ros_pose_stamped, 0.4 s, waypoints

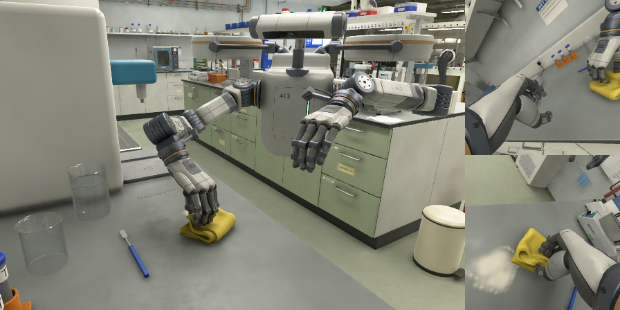R 570 -168 33, 6 -2 -100, 28 96 0, 27, tips 15 26 124, 21 69 125, 4 68 125, -12 67 122, -28 70 109. L 568 63 185, 36 -18 -91, -81 42 -41, 36, tips 15 -21 124, 21 -72 125, 4 -73 125, -12 -73 122, -28 -75 110. Camera 1181 73 402, -92 -24 -32, -26 97 1
right_pose: {position: {x: 0.5703, y: -0.1681, z: 0.0334}, orientation: {x: 0.143, y: 0.989, z: -0.004, w: 0.032}}
right_gripper: {position: 0.0275}
right_thumb: {thumb_x: 0.0152, thumb_y: 0.0257, thumb_z: 0.1245}
right_index: {index_x: 0.0210, index_y: 0.0686, index_z: 0.1252}
right_middle: {middle_x: 0.0039, middle_y: 0.0678, middle_z: 0.1251}
right_ring: {ring_x: -0.0123, ring_y: 0.0670, ring_z: 0.1219}
right_little: {little_x: -0.0278, little_y: 0.0701, little_z: 0.1093}
left_pose: {position: {x: 0.5676, y: 0.0629, z: 0.1852}, orientation: {x: -0.508, y: 0.836, z: -0.175, w: 0.111}}
left_gripper: {position: 0.0363}
left_thumb: {thumb_x: 0.0151, thumb_y: -0.0212, thumb_z: 0.1241}
left_index: {index_x: 0.0210, index_y: -0.0722, index_z: 0.1252}
left_middle: {middle_x: 0.0042, middle_y: -0.0727, middle_z: 0.1251}
left_ring: {ring_x: -0.0123, ring_y: -0.0733, ring_z: 0.1218}
left_little: {little_x: -0.0281, little_y: -0.0746, little_z: 0.1097}

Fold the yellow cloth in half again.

right_pose: {position: {x: 0.5711, y: -0.1656, z: 0.0316}, orientation: {x: 0.142, y: 0.989, z: -0.029, w: 0.030}}
right_gripper: {position: 0.0151}
right_thumb: {thumb_x: 0.0153, thumb_y: 0.0323, thumb_z: 0.1245}
right_index: {index_x: 0.0210, index_y: 0.0622, index_z: 0.1252}
right_middle: {middle_x: 0.0039, middle_y: 0.0597, middle_z: 0.1252}
right_ring: {ring_x: -0.0123, ring_y: 0.0573, ring_z: 0.1220}
right_little: {little_x: -0.0280, little_y: 0.0609, little_z: 0.1093}
left_pose: {position: {x: 0.5677, y: 0.0629, z: 0.1846}, orientation: {x: -0.505, y: 0.838, z: -0.175, w: 0.111}}
left_thumb: {thumb_x: 0.0153, thumb_y: -0.0211, thumb_z: 0.1241}
left_index: {index_x: 0.0210, index_y: -0.0721, index_z: 0.1252}
left_middle: {middle_x: 0.0042, middle_y: -0.0722, middle_z: 0.1250}
left_ring: {ring_x: -0.0123, ring_y: -0.0731, ring_z: 0.1217}
left_little: {little_x: -0.0280, little_y: -0.0745, little_z: 0.1097}
